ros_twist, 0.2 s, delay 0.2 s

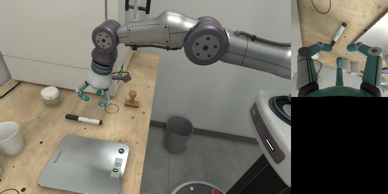R 630 -37 117, 22 -2 -98, 3 100 -1, 36, tips 0 -25 111, 21 12 111, -21 12 111. Camera 454 388 509, 3 -78 -63, -99 -13 12

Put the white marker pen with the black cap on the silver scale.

twist: {linear: {x: -0.003, y: 0.003, z: -0.087}, angular: {x: 0.00, y: 0.00, z: 0.00}}
gripper: {position: 0.036}
thumb: {thumb_x: 0.000, thumb_y: 0.000, thumb_z: 0.000}
index: {index_x: 0.000, index_y: 0.000, index_z: 0.000}
middle: {middle_x: 0.000, middle_y: 0.000, middle_z: 0.000}
